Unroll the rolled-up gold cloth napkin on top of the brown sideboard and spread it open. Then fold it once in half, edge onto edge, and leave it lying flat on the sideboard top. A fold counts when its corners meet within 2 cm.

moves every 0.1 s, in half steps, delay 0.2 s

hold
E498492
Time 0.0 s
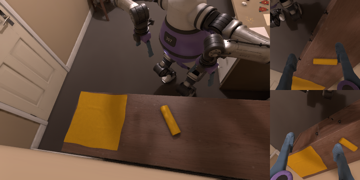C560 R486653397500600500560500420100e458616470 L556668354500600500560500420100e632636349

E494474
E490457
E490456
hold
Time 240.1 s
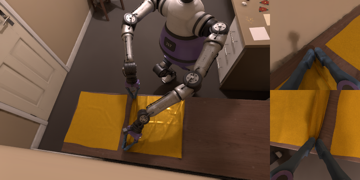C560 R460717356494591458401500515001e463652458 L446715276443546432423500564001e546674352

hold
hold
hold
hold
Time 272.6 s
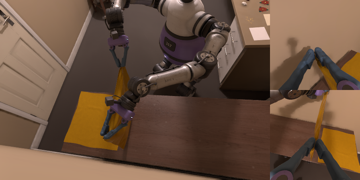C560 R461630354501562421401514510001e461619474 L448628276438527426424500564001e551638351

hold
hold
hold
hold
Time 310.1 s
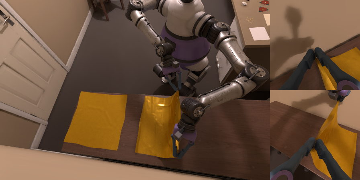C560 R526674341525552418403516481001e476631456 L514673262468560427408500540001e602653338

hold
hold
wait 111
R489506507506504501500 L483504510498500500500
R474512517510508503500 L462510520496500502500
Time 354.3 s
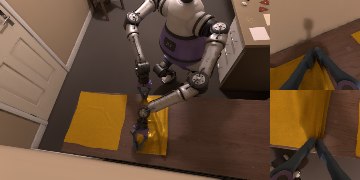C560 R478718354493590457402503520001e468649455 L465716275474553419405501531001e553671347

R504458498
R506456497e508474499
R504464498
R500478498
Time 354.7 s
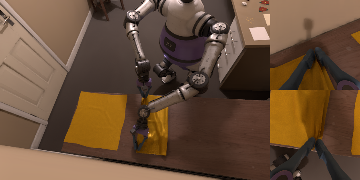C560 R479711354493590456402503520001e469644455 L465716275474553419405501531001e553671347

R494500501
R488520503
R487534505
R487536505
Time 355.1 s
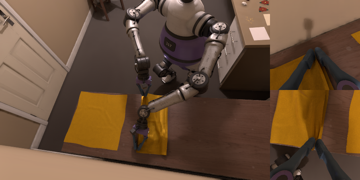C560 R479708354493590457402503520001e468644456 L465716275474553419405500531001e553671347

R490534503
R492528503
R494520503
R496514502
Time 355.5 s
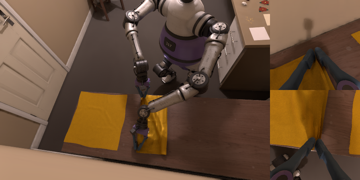C560 R476716355493590457402503520001e467648456 L465716275474553419405501531001e553671347

hold
hold
R500500500
hold
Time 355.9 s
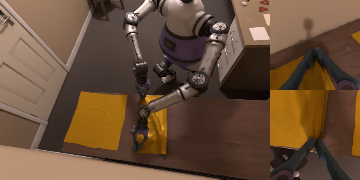C560 R475718355493590457402503520001e466649456 L465716275474553419405501531001e553671347

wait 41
L496500498
L494500499
L494500501
L494500501
hold
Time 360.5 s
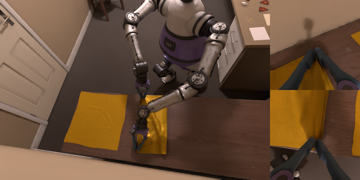C560 R475718355493590457402503520001e466649456 L464716275474553419405500531001e552671348

hold
hold
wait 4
R500498500500500500513 L500498500500500500513
R500498500500500500515 L500498500500500500515
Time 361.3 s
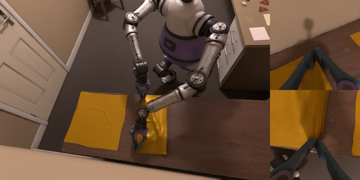C560 R475718355493590457402503520001e466649456 L463716275474553419405500531001e551671348

R498496500 L500496500
R496494500e504490498 L500494500
R494488503498500500500 L498488502
R494478503494500501508 L499476506500500500508
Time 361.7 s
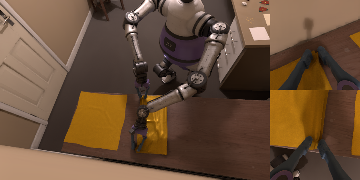C560 R475717355493590457402503520016e467648456 L463716275474553419405501531016e551671348

R493460507486500502500 L501458512502500500500
R493442511478500502508 L504442520504500500508
R494426517470498503500 L511424529504502500500e528454481
R496416521466496502506 L516416536504504498506
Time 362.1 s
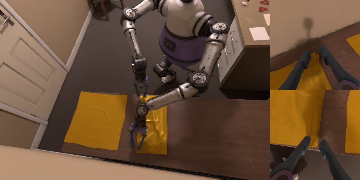C560 R473711356492586450402503520029e464644459 L463709277474554420405500531029e552668347

R498416522466496500500e472434561 L522416538506504497500
R500426522468496497500e480446554 L520424536
R502444516474496497500e483464544 L517440528502502500500
R501460512477498496500 L513458523
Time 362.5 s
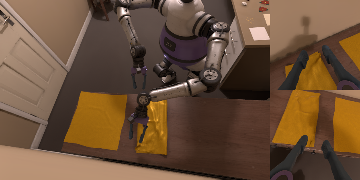C560 R473691361494568427402508516038e456626474 L468688286472556422406500534038e562657342

R503480506 L507480511
L502494502502500500503
R500500498500500500500 L500502498502500500503
L500502500500500500503
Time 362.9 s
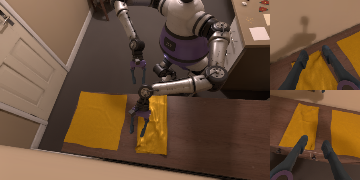C560 R473685363495560420402511514038e453624479 L469683289471557423406500535038e565654342

L498500502
hold
hold
hold
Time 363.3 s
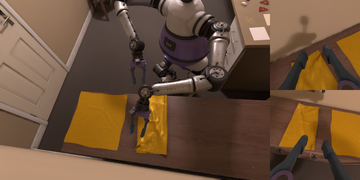C560 R473685363495560420402511514038e453624479 L469683289471557423406500535041e565654342

L500500500
hold
hold
hold
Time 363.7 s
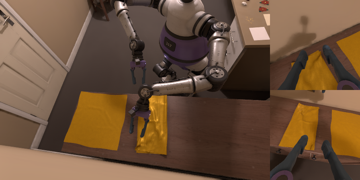C560 R473685363495560420402511514038e453624479 L469683289471557423406500535041e565654342

hold
hold
hold
hold
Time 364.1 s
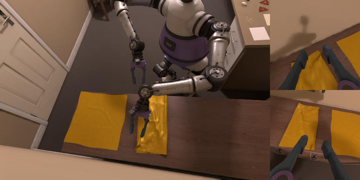C560 R473685363495560420402511514038e453624479 L469683289471557423406500535041e565654342

done
